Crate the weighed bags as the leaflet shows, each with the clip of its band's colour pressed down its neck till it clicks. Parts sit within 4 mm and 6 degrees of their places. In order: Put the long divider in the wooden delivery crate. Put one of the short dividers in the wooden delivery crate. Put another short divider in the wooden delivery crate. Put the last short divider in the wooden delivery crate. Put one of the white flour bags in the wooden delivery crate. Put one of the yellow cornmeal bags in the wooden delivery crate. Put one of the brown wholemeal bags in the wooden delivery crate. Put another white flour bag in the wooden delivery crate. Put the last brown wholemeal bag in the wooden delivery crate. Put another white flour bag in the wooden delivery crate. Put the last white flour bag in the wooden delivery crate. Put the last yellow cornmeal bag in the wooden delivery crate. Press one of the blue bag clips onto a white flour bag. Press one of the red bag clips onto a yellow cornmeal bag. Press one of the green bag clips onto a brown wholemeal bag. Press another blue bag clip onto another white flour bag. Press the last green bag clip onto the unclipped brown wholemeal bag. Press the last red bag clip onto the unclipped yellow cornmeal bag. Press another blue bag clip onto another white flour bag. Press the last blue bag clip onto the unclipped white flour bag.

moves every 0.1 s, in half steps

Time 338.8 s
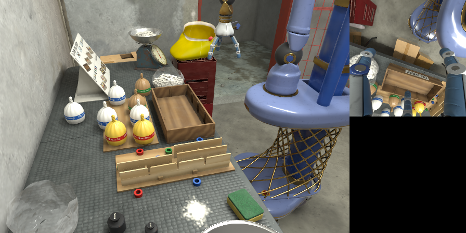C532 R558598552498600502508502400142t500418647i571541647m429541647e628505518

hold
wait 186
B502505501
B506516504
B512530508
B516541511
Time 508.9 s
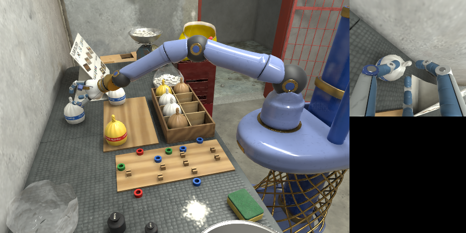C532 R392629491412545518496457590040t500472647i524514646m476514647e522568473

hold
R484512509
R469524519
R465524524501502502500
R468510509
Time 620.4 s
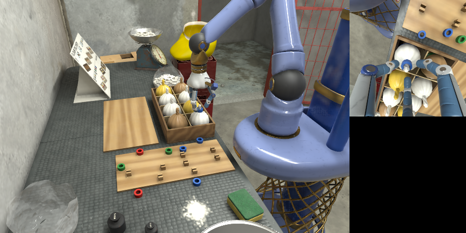C532 R528625472506600500400506495043t500470646i526515647m474514646e590518485

R492452496
R476464484500500500500
R453478469
R431492456
R415502446500500503500e413516503
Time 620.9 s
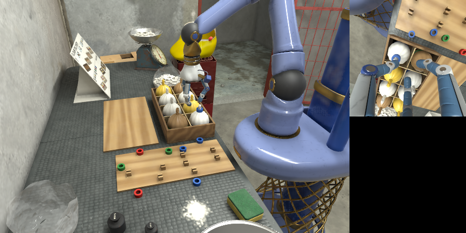C532 R518617466506600501400506495043t500470646i526515647m474514646e584517482

R411512441e405526505
R410522437e401532500
R407528437e397538493
R409530438501500504500e400542487
R410534440e405548483
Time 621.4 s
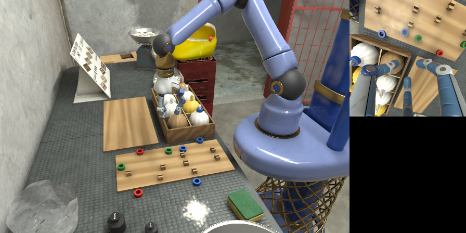C532 R495623450505600501400505495043t500470646i526515647m474514646e557526481

R411540441501500504500e408552478
R414546444501500504500e413556471
R421550449e420556468
R433554457e433554470
R450556469e449548477
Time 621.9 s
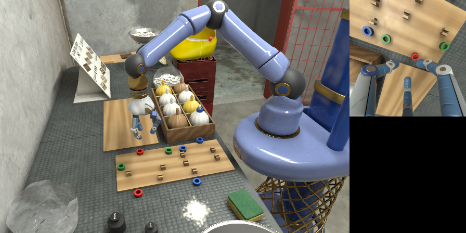C532 R473635436504600502400504495043t500470646i526515647m474514646e534541474

R472552482e468536487
R489546493e483524496
R498528501e494510502
R501510502500500503500e500502503
R500500500
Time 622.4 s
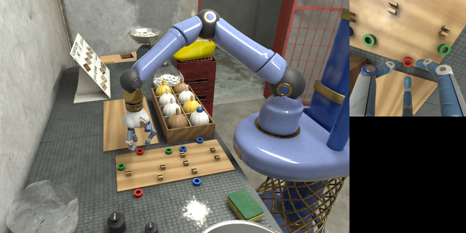C532 R469645434503600502400503495043t500470646i526515647m474514646e529547472

hold
hold
hold
hold
hold
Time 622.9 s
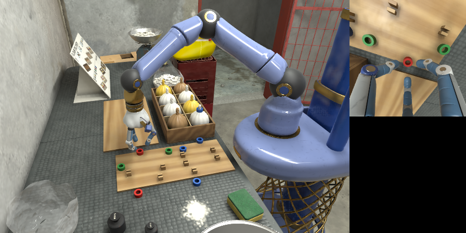C532 R469645434502600502400503495043t500470646i526515647m474514646e529547472

hold
hold
R500504500i499500500
R500524500t500505500i495497500m504498500
R499544498
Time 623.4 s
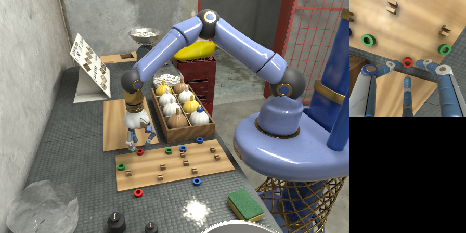C532 R469647434503600502400503495042t500471646i525514647m475514646e528548472

R499546498i495497500m504498500
R498534501t500505500i495497500m504498500
R501516502t500505500i495497500m504498500
Ri495497500m504498500
R501502502t500505500i495497500m504498500
